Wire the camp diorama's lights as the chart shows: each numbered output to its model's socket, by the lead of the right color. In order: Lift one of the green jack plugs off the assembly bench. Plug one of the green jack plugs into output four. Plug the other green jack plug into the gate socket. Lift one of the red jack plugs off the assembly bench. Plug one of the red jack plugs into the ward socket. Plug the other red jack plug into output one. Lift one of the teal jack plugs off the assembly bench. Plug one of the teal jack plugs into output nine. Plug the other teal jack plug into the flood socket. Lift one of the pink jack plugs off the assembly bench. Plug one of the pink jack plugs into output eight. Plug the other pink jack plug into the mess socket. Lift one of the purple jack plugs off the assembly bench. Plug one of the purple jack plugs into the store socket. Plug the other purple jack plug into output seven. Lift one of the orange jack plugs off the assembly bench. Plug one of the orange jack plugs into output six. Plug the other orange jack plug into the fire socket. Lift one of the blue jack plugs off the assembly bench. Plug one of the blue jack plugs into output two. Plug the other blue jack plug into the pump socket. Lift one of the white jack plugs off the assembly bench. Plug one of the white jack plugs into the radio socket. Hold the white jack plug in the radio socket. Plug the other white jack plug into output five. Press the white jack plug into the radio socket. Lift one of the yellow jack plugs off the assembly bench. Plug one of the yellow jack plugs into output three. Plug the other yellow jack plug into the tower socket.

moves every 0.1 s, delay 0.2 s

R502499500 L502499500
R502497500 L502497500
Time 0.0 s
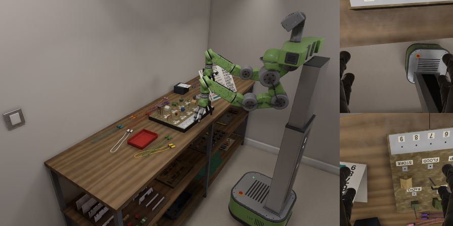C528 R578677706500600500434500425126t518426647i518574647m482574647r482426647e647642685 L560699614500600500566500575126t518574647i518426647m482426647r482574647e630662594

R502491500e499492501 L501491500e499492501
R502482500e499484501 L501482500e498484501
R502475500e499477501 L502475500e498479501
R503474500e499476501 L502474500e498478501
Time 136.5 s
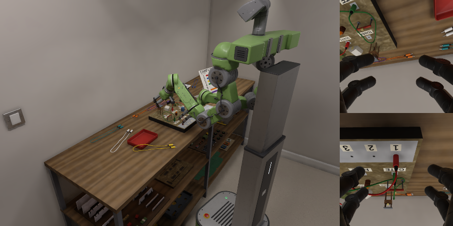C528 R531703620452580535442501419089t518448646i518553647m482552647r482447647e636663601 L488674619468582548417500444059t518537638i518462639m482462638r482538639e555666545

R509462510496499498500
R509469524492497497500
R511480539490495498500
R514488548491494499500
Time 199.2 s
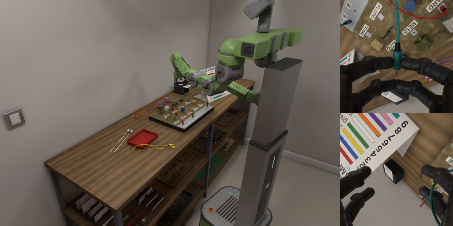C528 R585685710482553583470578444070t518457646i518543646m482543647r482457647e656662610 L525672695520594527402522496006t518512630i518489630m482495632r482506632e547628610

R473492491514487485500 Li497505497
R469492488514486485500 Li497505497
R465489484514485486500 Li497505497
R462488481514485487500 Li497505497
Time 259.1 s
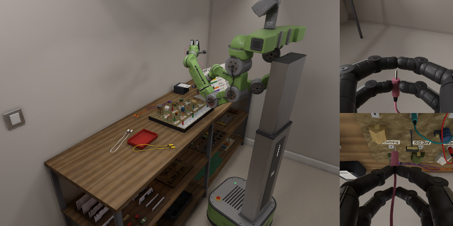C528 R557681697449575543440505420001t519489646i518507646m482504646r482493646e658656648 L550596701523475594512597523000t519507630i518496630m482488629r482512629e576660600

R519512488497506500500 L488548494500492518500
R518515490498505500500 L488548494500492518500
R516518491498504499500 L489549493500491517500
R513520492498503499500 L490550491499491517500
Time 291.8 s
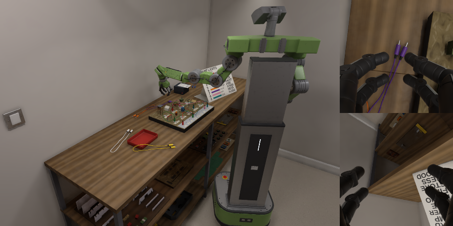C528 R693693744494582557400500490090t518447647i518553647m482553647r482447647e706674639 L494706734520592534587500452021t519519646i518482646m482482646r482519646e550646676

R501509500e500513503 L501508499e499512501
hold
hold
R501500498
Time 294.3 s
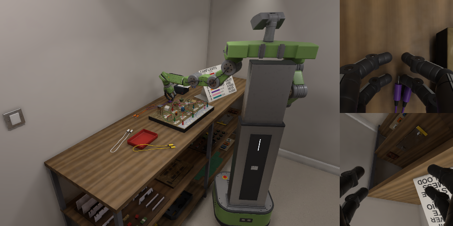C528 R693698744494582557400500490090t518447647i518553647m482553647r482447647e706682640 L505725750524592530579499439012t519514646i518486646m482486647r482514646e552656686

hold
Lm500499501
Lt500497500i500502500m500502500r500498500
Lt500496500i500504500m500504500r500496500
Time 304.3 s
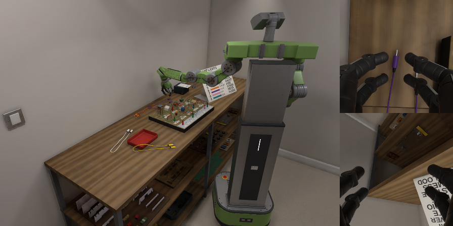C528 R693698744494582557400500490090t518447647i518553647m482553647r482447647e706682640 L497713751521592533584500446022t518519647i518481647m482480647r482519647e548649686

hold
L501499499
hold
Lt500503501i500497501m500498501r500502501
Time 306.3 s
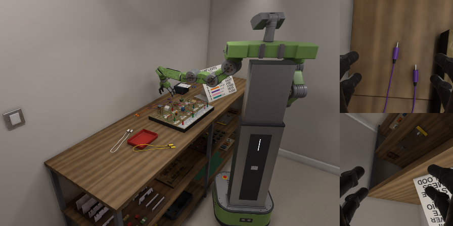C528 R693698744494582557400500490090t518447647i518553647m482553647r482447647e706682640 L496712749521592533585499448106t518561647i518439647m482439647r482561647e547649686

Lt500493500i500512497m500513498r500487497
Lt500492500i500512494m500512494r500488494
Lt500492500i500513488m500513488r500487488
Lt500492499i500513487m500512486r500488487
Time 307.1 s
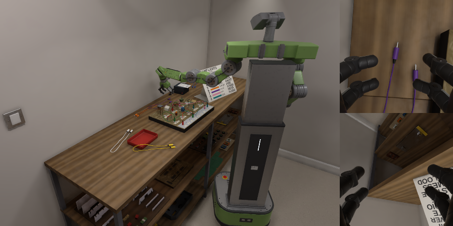C528 R693698744494582557400500490090t518447647i518553647m482553647r482447647e706682640 L496712749521592533585499448058t518543645i518470632m482469632r482531632e547649686

Lt500490493i500505500m500505500r500495500
Lt500492496i500504500m500504500r500496500
Lt500492499
Lt500494500
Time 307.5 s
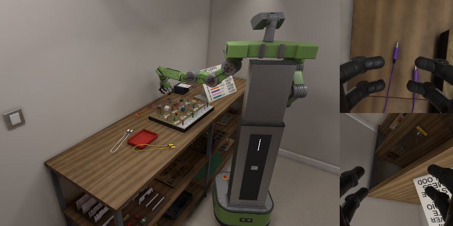C528 R693698744494582557400500490090t518447647i518553647m482553647r482447647e706682640 L496712749521592533585499448036t518530631i518478631m482477630r482522630e547649686

Lt500495500
Lt500496500
Lt500499499i500504499m500504499r500496499
Lt500499500i500501500m500501500r500499500
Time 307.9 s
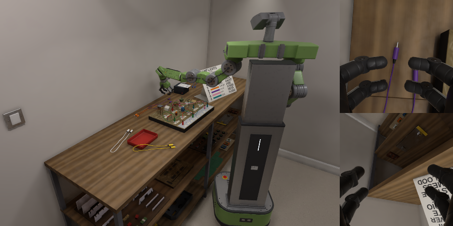C528 R693698744494582557400500490090t518447647i518553647m482553647r482447647e706682640 L496712749521592533585499448025t518522631i518481631m482481631r482519631e547649686

Lt500499500
Li500498500
Lm500499500r500501500
Li500499500
L505506505500498500500
L511518517501496500500
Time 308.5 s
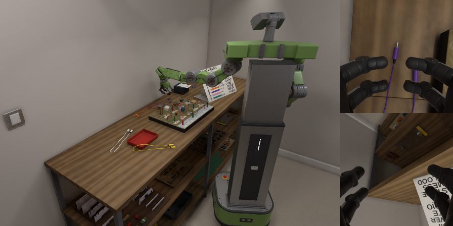C528 R693698744494582557400500490090t518447647i518553647m482553647r482447647e706682640 L496712749521592533585499448022t518519630i518481630m482482630r482518630e547649686

L515527525501495501500
L515529525500494501500
L512525519
L506517509501498501500
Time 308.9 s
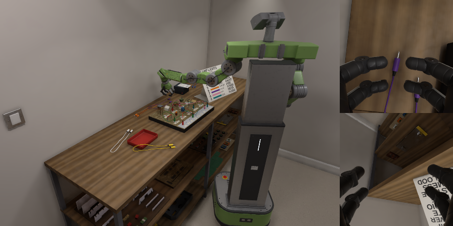C528 R693698744494582557400500490090t518447647i518553647m482553647r482447647e706682640 L499719755519592534588499452022t518519630i518481630m482481630r482519630e549652688

L502511501
L501510498
L500507499
hold
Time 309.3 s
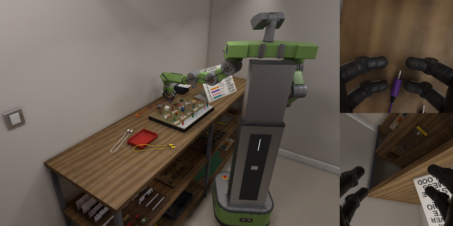C528 R693699744494582557400500490090t518447647i518553647m482553647r482447647e706682640 L502728761518592535589500455022t518519630i518481630m482481630r482519630e550654691

Lm500499501
Lr500501501
hold
Lt500495500i500505500m500504501r500496501
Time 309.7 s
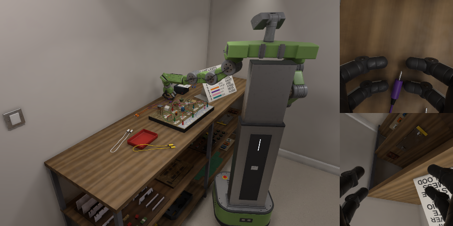C528 R693698744494582557400500490090t518447647i518553647m482553647r482447647e706682640 L502729761517592535589500455022t518519630i518481630m482482630r482519629e550654692

hold
Lm500504501
Lt500497500i500505500m500504501r500496501
Lt500497500i500505500m500504501r500496501
Lt500497500i500505500m500504501r500496501
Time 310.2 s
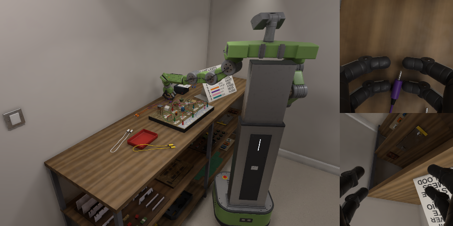C528 R693698744494582557400500490090t518447647i518553647m482553647r482447647e706682640 L501729761517592535589501455013t518514630i518485630m482485630r482515630e550654692

Lt500497500i500505500m500500501r500501501
Lt500496500i500505500m500499500
Li500505500
Lt500496500i500504500
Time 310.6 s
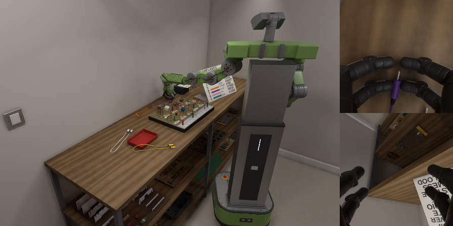C528 R693698744494582557400500490090t518447647i518553647m482553647r482447647e706682640 L501729761517592535589501455004t518511631i518490630m482488631r482513630e550654692

Lt500496500r500501501
Lt500500499i500501499m500500501r500500501
Lt500499498i500505497m500504499r500497499
Lt500496496i500509494m500508497r500493497
Lt500493495i500512492m500512494r500489494
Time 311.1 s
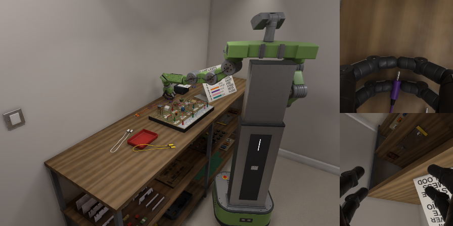C528 R693698744494582557400500490090t518447647i518553647m482553647r482447647e706682640 L502729761517592535589501455000t518507631i518494631m482487630r482513630e550654692

hold
hold
Lr500489495
hold
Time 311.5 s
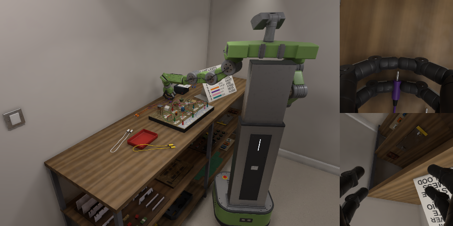C528 R693698744494582557400500490090t518447647i518553647m482553647r482447647e706682640 L502729761517592535589500455000t518507629i518496629m482490629r482512629e550654692

hold
L501498498
L501495498
L501493499
L501491499r500489494
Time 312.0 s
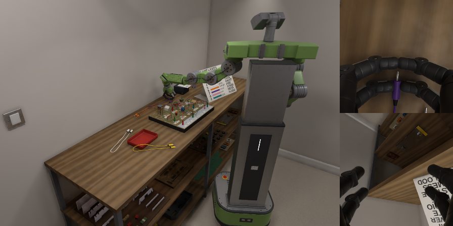C528 R693698744494582557400500490090t518447647i518553647m482553647r482447647e706682640 L502729761517592535589500455000t518507629i518496629m482490629r482512630e550654692

L502490499
L502489498
L501488499
L501489499
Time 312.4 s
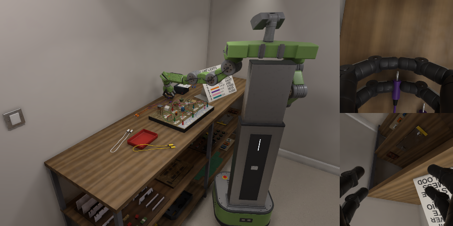C528 R693698744494582557400500490090t518447647i518553647m482553647r482447647e706682640 L502726761517592535589500455000t518507629i518496629m482490629r482512630e550654691

L501492499
hold
hold
hold
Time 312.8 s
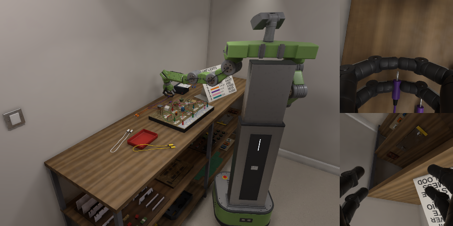C528 R693698744494582557400500490090t518447647i518553647m482553647r482447647e706682640 L502723761517592535589500455000t518507629i518496629m482490629r482512630e551653691

hold
L502498499
hold
hold
L501498499
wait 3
L501494499e501501500
L501489499
L501487499
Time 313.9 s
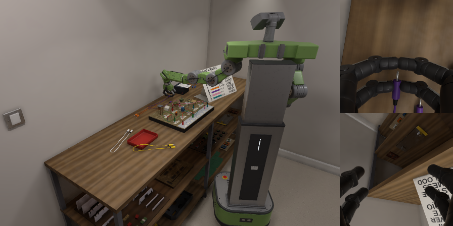C528 R693698744494582557400500490090t518447647i518553647m482553647r482447647e706682640 L502722761517592535589500455000t518507629i518496629m482490629r482512630e551653691

L501488498
L501492498
hold
hold
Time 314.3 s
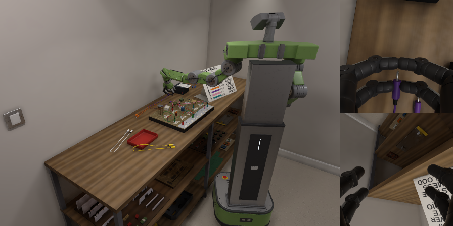C528 R693698744494582557400500490090t518447647i518553647m482553647r482447647e706682640 L502718761517592535589500455000t518507629i518496629m482490629r482512630e551652691

hold
R501498499 L501496499
R501492499e500492500 L501491499e500493501
R501484499e500484500 L502483499e500486501
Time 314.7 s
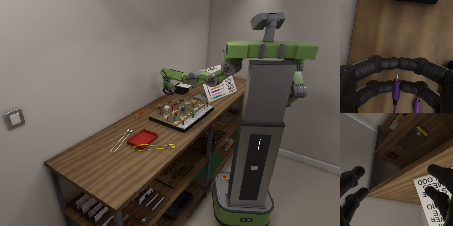C528 R693698744494582557400500490090t518447647i518553647m482553647r482447647e706682640 L502717761517592535589500455000t518507629i518496629m482490629r482512630e551652691

R501477499e500479502 L501476498e500480500
R501474498e500478503 L501474498e499477500
R501475499e500478502 L501474499e499476501
R500478499e500478501 L502477499e499478501
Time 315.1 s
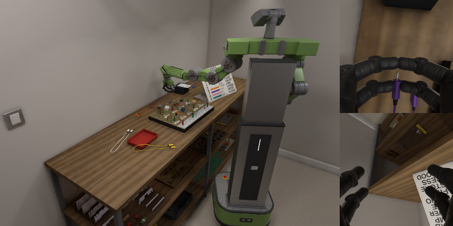C528 R693691744494582557400500490090t518447647i518553647m482553647r482447647e706676640 L502710761517592535589500455000t518507629i518496629m482490629r482512630e551647690

R501479499e500479501 L502479499e499479501
R501480499e500479501 L501479499e499479501
R501480499e500480501 L501479499e499479501
R501480498e500480500 L501479498e499479500
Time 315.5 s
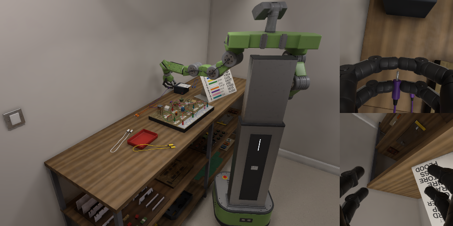C528 R693681744494582557400500490090t518447647i518553647m482553647r482447647e706667641 L502700761517592535589500455000t518507629i518496629m482490629r482512630e551637690

R501483498e500481499 L501482498e499480501
R501490499e500486499 L501489498e499486501
hold
hold
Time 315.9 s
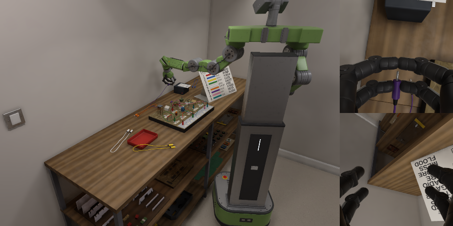C528 R693674744494582557400500490090t518447647i518553647m482553647r482447647e706658640 L502692761517592535589500455000t518507629i518496629m482490629r482512630e551628690

hold
hold
L502498499
hold
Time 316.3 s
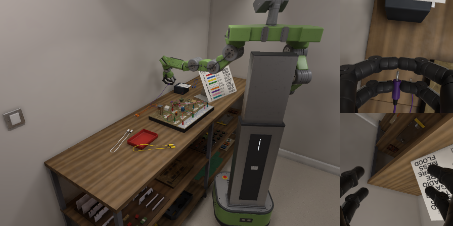C528 R693674744494582557400500490090t518447647i518553647m482553647r482447647e706657640 L502692761517592535589500455000t518507629i518496629m482490629r482512630e551627690

L501495498
L501491498
L501485499
L501480499
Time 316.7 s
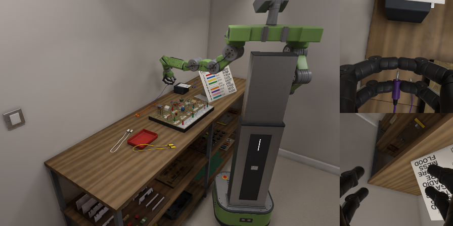C528 R693673744494582557400500490090t518447647i518553647m482553647r482447647e706657640 L502691761517592535589500455000t518507629i518496629m482490629r482512630e551627690

L496479490501501499500
L489482475502502498500
L483487463504503496500
L479492456505503496500
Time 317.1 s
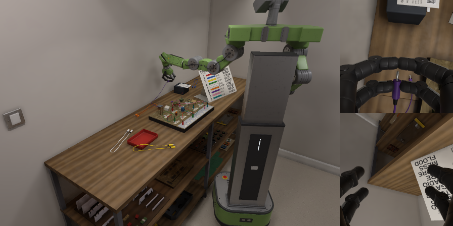C528 R693674744494582557400500490090t518447647i518553647m482553647r482447647e706657640 L501685759518592535589500455000t518507629i518496629m482490629r482512630e551625689

L476492455508503497500
L475486458511503497500
L476478462513502498500
L477471466513501500500
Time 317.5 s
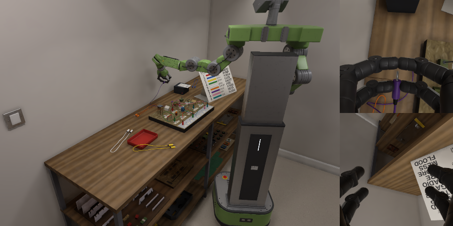C528 R693673744494582557400500490090t518447647i518553647m482553647r482447647e706657640 L491680740524587544587501451000t518507629i518496629m482490629r482512630e546624679

L478466471513500502500
L479462474514499502500e489490478
L481459477513499502500e489491480
L482457481513499503500
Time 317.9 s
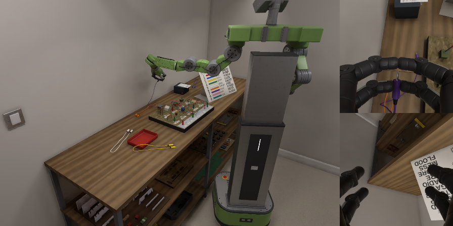C528 R693673744494582557400500490090t518447647i518553647m482553647r482447647e706657640 L480667727524576560587511451000t518507629i518496629m482490629r482512630e540620668

L484456484512499503500
L486455485512499503500
L488454486512499503500
L490453487512499503500
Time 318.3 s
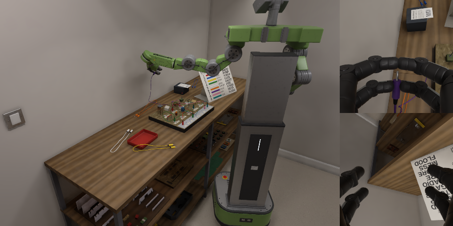C528 R693673744494582557400500490090t518447647i518553647m482553647r482447647e706657640 L472648720520565573587524456000t518507629i518496629m482490629r482512630e536615660

L492453488511499503500
L492452489511498503500
L493451490512498502500
L495451491512499502500
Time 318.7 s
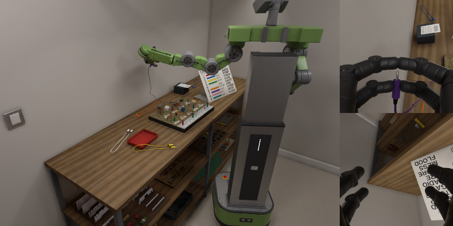C528 R693673744494582557400500490090t518447647i518553647m482553647r482447647e706657640 L467628715515553584586535462000t518507629i518496629m482490629r482512630e534608654

L497451492511499502500
L498451492511499501500
L499451493512499501500
L500450494512499501500
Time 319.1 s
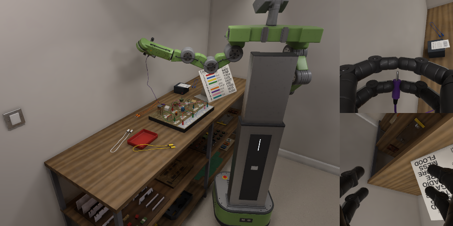C528 R693673744494582557400500490090t518447647i518553647m482553647r482447647e706657640 L464607712512538592585543471000t518507629i518496629m482490629r482512630e533600650

L502450494511499500500
L503451494512500499500
L503451495512500499500
L503452495512499499500
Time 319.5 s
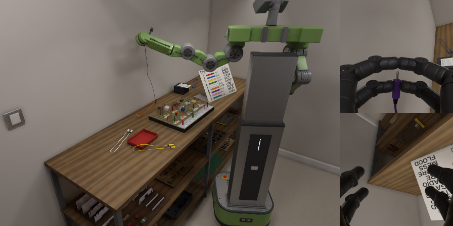C528 R693673744494582557400500490090t518447647i518553647m482553647r482447647e706657640 L464585710511523597586547479000t518507629i518496629m482490629r482512630e532593648

L504451495512499498500
L505450495513500497500
L504451495513500496500
L503451495513500495500
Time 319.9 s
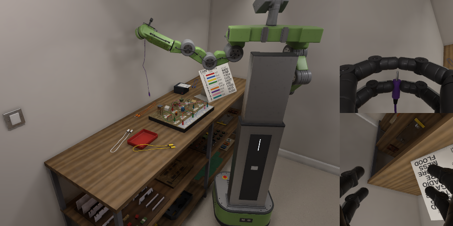C528 R693673744494582557400500490090t518447647i518553647m482553647r482447647e706657640 L465567708511507599587548487000t518507629i518496629m482490629r482512630e532586646

L502451495514500495500
L501451496514499494500
L498452495515499492500e490508501
L497452494516499490500
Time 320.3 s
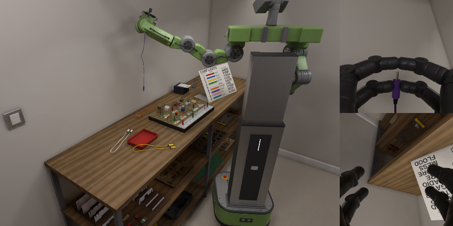C528 R693673744494582557400500490090t518447647i518553647m482553647r482447647e706657640 L465543706511485598590543497000t518507629i518496629m482490629r482512630e531580645

L497466495512499492500
L499483497
hold
hold
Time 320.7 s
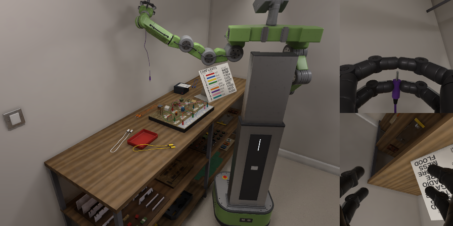C528 R693673744494582557400500490090t518447647i518553647m482553647r482447647e706657640 L463525705507467594595532504000t518507629i518496629m482490629r482512630e529580645

hold
hold
hold
L503500500
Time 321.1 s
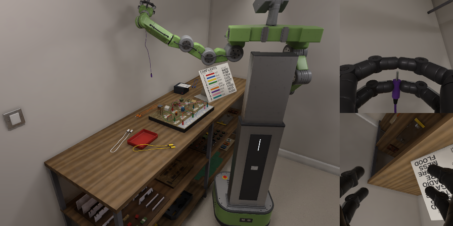C528 R693673744494582557400500490090t518447647i518553647m482553647r482447647e706657640 L463525705507466594595532505000t518507629i518496629m482490629r482512630e529580645

hold
hold
hold
hold
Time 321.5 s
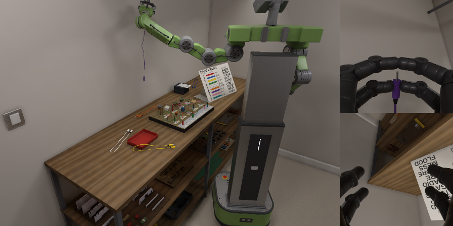C528 R693673744494582557400500490090t518447647i518553647m482553647r482447647e706657640 L464525705507466594595532505000t518507629i518496629m482490629r482512630e529581646

hold
hold
hold
hold
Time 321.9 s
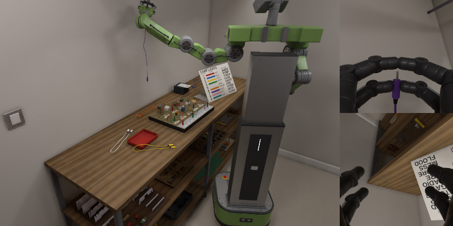C528 R693673744494582557400500490090t518447647i518553647m482553647r482447647e706657640 L464525705507466594595532505000t518507629i518496629m482490629r482512630e529581646

hold
hold
hold
hold
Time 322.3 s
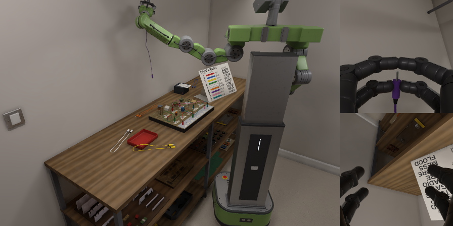C528 R693673744494582557400500490090t518447647i518553647m482553647r482447647e706657640 L464525705507466594595532505000t518507629i518496629m482490629r482512630e529581646

hold
hold
hold
hold
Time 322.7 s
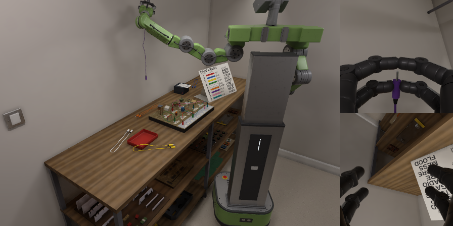C528 R693673744494582557400500490090t518447647i518553647m482553647r482447647e706657640 L464525705507466594595532505000t518507629i518496629m482490629r482512630e529581646

hold
hold
hold
hold
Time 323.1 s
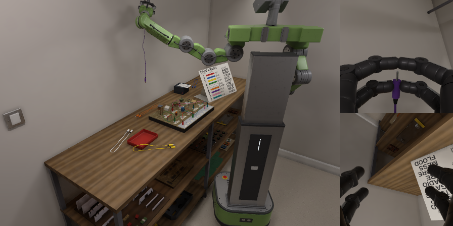C528 R693673744494582557400500490090t518447647i518553647m482553647r482447647e706657640 L464525705507466594595532505000t518507629i518496629m482490629r482512630e529581646

hold
hold
hold
hold
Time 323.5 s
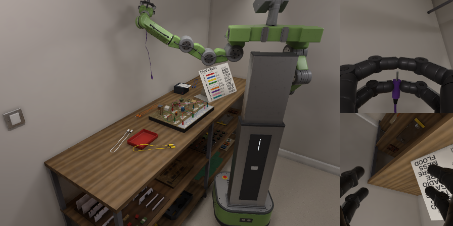C528 R693673744494582557400500490090t518447647i518553647m482553647r482447647e706657640 L464525705507466594595532505000t518507629i518496629m482490629r482512630e529581646

hold
hold
hold
hold
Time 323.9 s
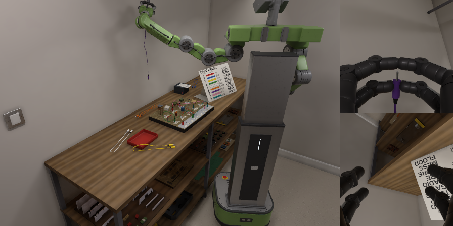C528 R693673744494582557400500490090t518447647i518553647m482553647r482447647e706657640 L464525705507466594595532505000t518507629i518496629m482490629r482512630e529581646

hold
hold
hold
hold
